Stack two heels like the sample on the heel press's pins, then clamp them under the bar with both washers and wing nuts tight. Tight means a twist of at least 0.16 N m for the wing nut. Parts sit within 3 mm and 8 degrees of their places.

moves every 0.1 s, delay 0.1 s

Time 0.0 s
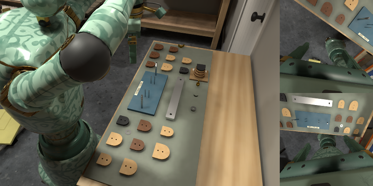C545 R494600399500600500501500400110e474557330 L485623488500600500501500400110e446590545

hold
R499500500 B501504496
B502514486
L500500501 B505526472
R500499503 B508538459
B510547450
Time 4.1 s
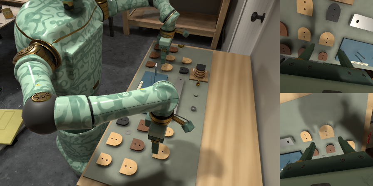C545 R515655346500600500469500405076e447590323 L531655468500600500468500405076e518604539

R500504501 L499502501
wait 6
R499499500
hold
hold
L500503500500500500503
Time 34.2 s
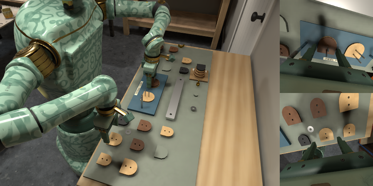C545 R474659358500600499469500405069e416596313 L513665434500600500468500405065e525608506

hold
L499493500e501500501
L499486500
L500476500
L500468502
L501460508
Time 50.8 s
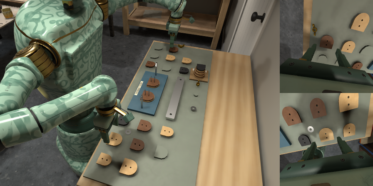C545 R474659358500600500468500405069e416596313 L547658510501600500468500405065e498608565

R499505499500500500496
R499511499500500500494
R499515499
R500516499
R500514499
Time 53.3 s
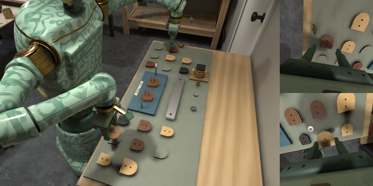C545 R474654357501600500468500405053e415595313 L546659510501600500468500405065e498608565

R518478535
R523491544
R525498546
R525499546
R524499546
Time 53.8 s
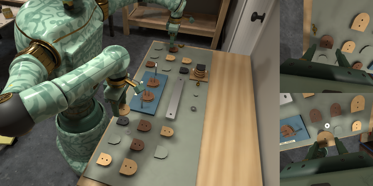C545 R482643372500600499468499405053e436585320 L546659510501600500468501405065e498608565

R523500547
R523501547
R523500547
R523499547
R523499547
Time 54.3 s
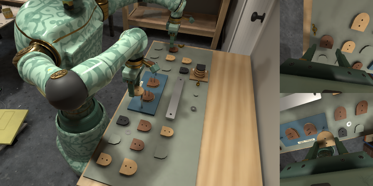C545 R494643396499600499468499405053e460582336 L546659510501600500468501405065e498608565

R523499547
R524499548
R524501547
R522506542
R518512535
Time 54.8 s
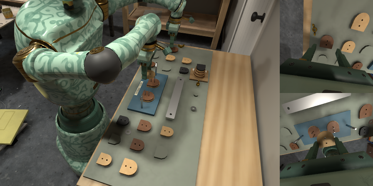C545 R508642424499600499468499405053e477581358 L546659510501600500468501405065e498608565

R511518523
R505521511
R501518503
R500512501
R499506501
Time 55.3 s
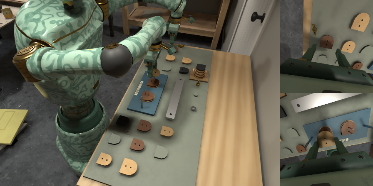C545 R513651434500600499468499405053e483587369 L546659510501600500468500405065e498608565

hold
R499500500
hold
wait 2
R499502500
R499504500
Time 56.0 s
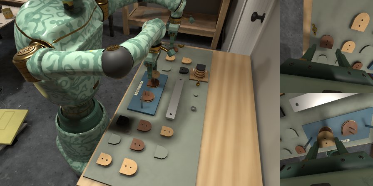C545 R513653434500600500468500405053e483588369 L546659510501600500468500405065e498608565

R499506500500499500500
R499506500
R499506499
R500505499
R500504499
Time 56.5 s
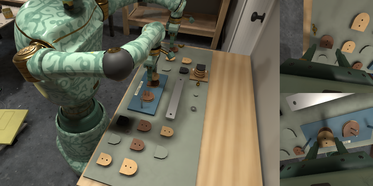C545 R513656434500600500469500405053e483590368 L546659510501600500468500405065e498608565

R499505499
R499505499
R499506499
R498506499
R498506500
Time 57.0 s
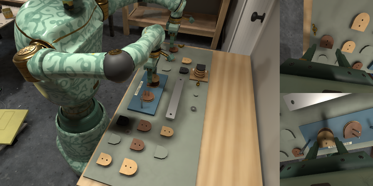C545 R513659434500600500469500405053e484591368 L546659510501600500468500405065e498608565

R499506500
R499505500
R499505500
R499505500
R499505500
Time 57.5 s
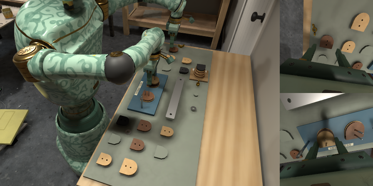C545 R513662434500600500469500405053e484593369 L547659510501600500468500405065e498608565

R499505500
R499505500
R499503500
hold
hold
R499500500500500500515
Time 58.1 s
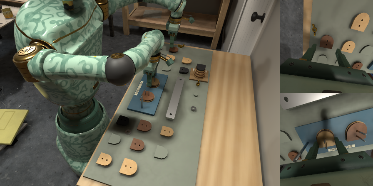C545 R513664434500600500469500405053e484594369 L546659510501600500468500405065e498608565

R499500500500500500509
R500500500
hold
hold
hold
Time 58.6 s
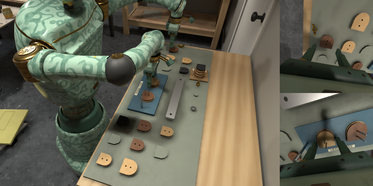C545 R513665434500600500469500405062e484595369 L546659510501600500468500405065e498608565

R499493500
R499486500
R499475500
R500467498
R498461491
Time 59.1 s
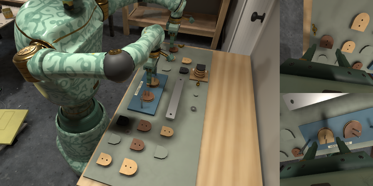C545 R513657434500600500469500405062e484591369 L546659510501600500468500405065e498608565

R494461481
R490473467
R488488457
R487497451
R487499450500500501505
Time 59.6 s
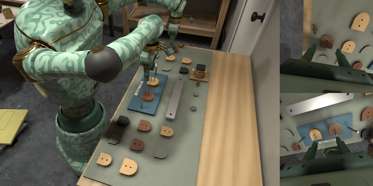C545 R509643419501600500469500405062e476581357 L546659510501600500468500405065e498608565

R487499450
R487499450
R488500450
R488501450
R488501450
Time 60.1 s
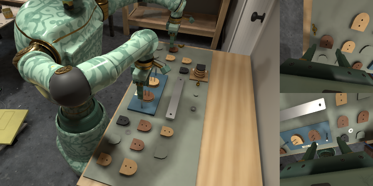C545 R502643392500600501469501405067e460581336 L546659510501600500468500405065e498608565

R487501450
R486502449
R487503449
R487502449
R487502449499500500504
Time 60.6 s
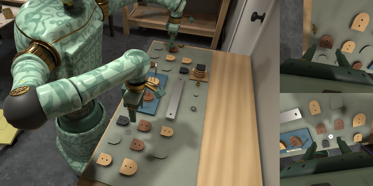C545 R496644366500600501469501405067e440584322 L546659510501600500468500405065e498608565

R488501449
R488501451
R490501462499500501497
R493502474
R495503480e490499499
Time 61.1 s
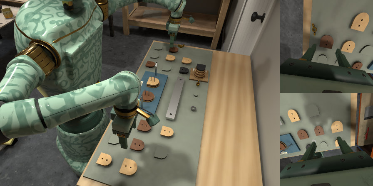C545 R490644343500600501469501405068e423588316 L546658510501600500468500405065e498608565

R495503482e490486502
R495504481e491472507
R495514480e494477506
R496527481e497495501
R498529488e500508497
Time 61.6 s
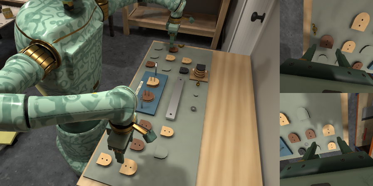C545 R488649332500600500469500405068e418581317 L546658510501600500468500405065e498608565

R498525496e501514496
R499516500e502513497
R500509501e500510497
R500504500e500506498
Re499504499
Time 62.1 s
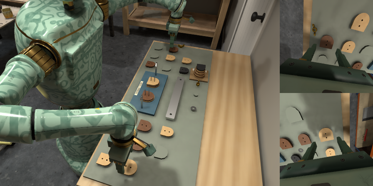C545 R488659330499600500469500405068e419586316 L547658510501600500468500405065e498608565

hold
hold
hold
hold
R501505500499500499497 L500500500
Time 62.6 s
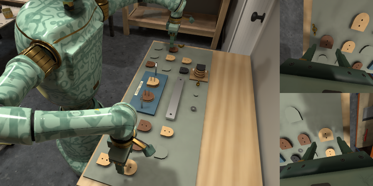C545 R488659330500600500469500405068e419587315 L546658510501600500468500405065e498608565

R502511500499501499495e502508498
R501514500e501512497
R499515500e501513497
R499513500e500512498
R500509500e500509498
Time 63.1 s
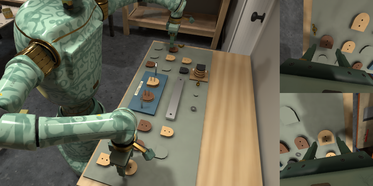C545 R488666330500600499468499405063e420591314 L546659510501600500468500405065e498608565

R500506500e500506499
Re500504499 Le500500499
hold
hold
hold
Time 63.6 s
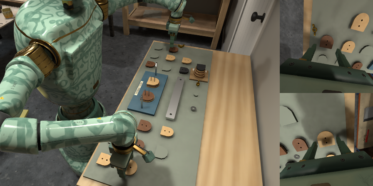C545 R488668330501600499468499405063e420594314 L546658510501600500468501405065e498608565

R500500500500500500483
hold
hold
hold
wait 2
R500493501500500500490
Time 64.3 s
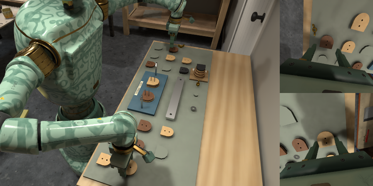C545 R488668330500600499468499405053e420594314 L547659510501600500468500405065e498608565

R500486501
R499476500
R499468500e496483503
R500462501500499500500e500461509
R501463502e502451514
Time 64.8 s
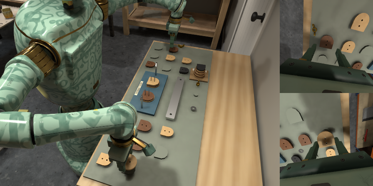C545 R488657330501600499469500405053e418591314 L547658510501600500468500405065e498608565

R500477501500501500500e501468511
R500492500
hold
hold
hold
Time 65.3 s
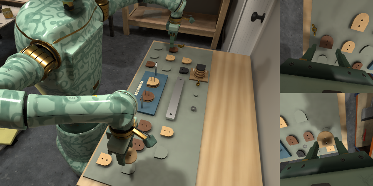C545 R489649331501600499468500405053e418577318 L547659510501600500468500405065e498609565

R501499507e503503499
R502499514e505505498
R504497523e509506499
R506496531500500500500e513507500
R508495539e519508501
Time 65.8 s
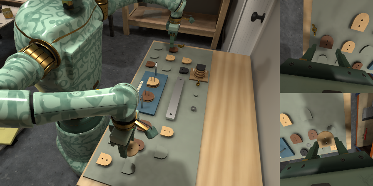C545 R490648338501600499468499405053e420579318 L546659510501600500468501405065e498608565

R509493545e524503504
R508492548
R508492549
R510494549
R510495549
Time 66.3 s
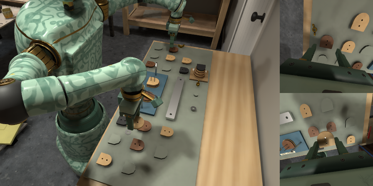C545 R495645362501600498468499405053e434578321 L547659510501600500468501405065e498609565

R510496549
R510497549501500500500
R510499549
R511501549
R511500549
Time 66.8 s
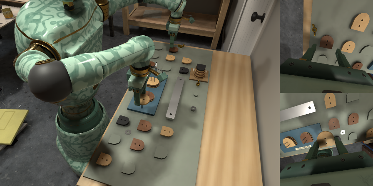C545 R500644388500600498468498405053e452574333 L547659510501600500468501405065e498609565

R510500548
R509504543
R507510536
R505516522
R504519510
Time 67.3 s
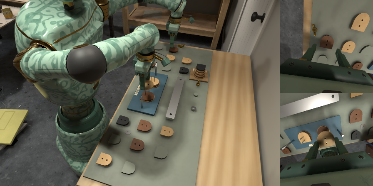C545 R505646409500600499468499405053e468574349 L547659510501600500468501405065e498609565

R501516502
R500510500500500500500
R500505500
R500502501
hold
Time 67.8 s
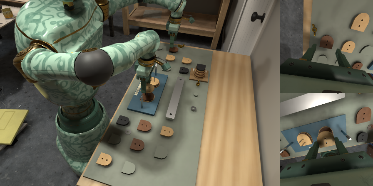C545 R506653412500600499468499405053e472578351 L547659510501600500468500405065e498609565

R499500500
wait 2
R499501499
R499503499501499500500
R499504499
R499505500
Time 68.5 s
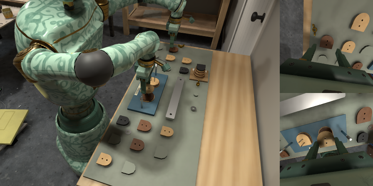C545 R506654412500600499468499405053e472579350 L547659510501600500468500405065e498609565

R499505500
R499505500
R499505500
R499505500
R499505500
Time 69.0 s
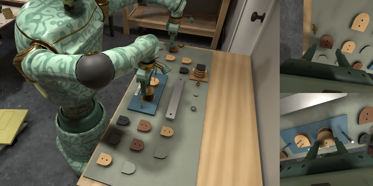C545 R506657412500600500469500405053e472581350 L547659510501600500468500405065e498609565

R499505500
R499505500
R500505500
R500505500
R499505501
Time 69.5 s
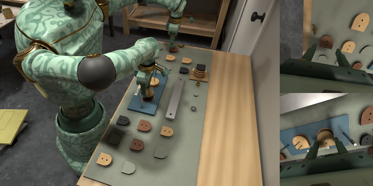C545 R506660412500600500469500405053e473582350 L547659510501600500468500405065e498609565

R499505501
R499505500
R500505500
R500505500
R500504500
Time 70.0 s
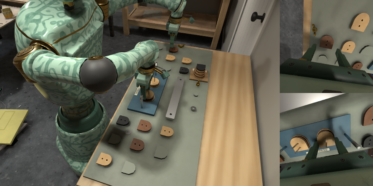C545 R506662412500600500469500405053e474584350 L547659510501600500468500405065e498609565

hold
hold
R499501500500500500514
R499501500500500500509
hold
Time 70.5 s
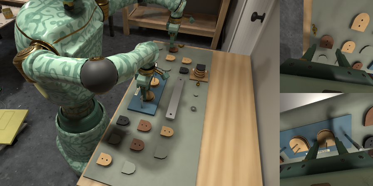C545 R506664412500600500469500405053e474585350 L547659510501600500468500405065e498609565

hold
hold
hold
R500493500
R500486500
R500477500
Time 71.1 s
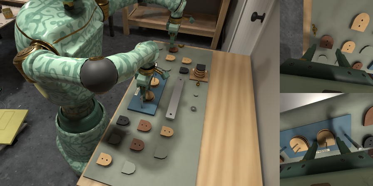C545 R506662412500600500469500405062e474584350 L547659510501600500468500405065e498609565

R499471499
R498465491
R497464481500500500504
R496474468e476484480
R494488458
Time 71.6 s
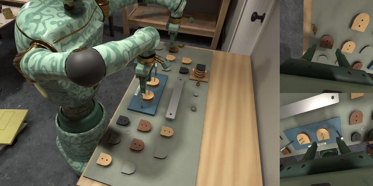C545 R505646406501600500469500405066e468576347 L547659510501600500468500405065e498609565

R494496454
R494499453
R495502453
R494507455
R495516465
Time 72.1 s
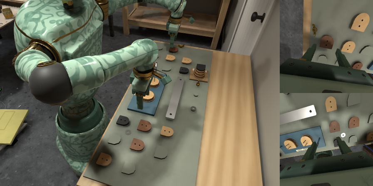C545 R502645382500600500469501405066e452575332 L547659510501600500468500405065e498608565

R498525477
R499527489
R500522496
R500515499
R500510500
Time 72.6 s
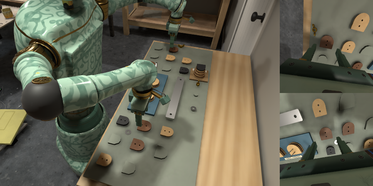C545 R502657373500600500469500405066e448582327 L547659510501600500468500405065e498608565

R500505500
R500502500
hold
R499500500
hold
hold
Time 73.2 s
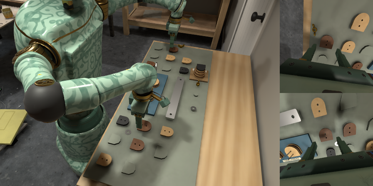C545 R502659373500600500469500405066e449583327 L547659510501600500468500405065e498608565

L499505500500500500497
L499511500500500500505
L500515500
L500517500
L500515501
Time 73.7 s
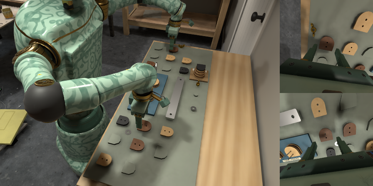C545 R502659373500600500469500405066e449583327 L547664510500600500468500405060e498610565

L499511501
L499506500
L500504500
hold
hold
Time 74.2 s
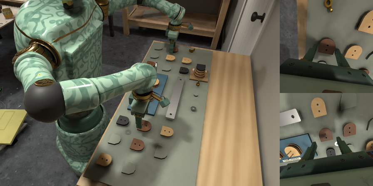C545 R502659373500600500469500405066e449583327 L547668510501600500468501405060e498611565

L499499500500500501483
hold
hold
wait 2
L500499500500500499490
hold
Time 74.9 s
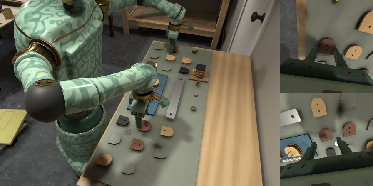C545 R502659373500600500469500405066e449583327 L547668510500600500468500405050e498612565

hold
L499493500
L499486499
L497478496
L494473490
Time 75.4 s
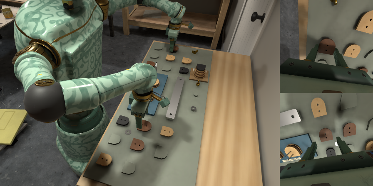C545 R502659373500600500469500405066e449583327 L547666510501600500468500405050e498611565

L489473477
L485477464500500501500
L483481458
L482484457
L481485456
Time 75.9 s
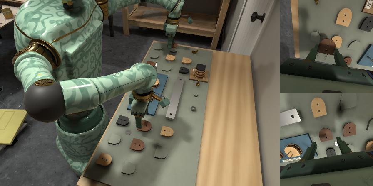C545 R502659373500600500469500405066e449583327 L541653496500600500468501405050e504606559

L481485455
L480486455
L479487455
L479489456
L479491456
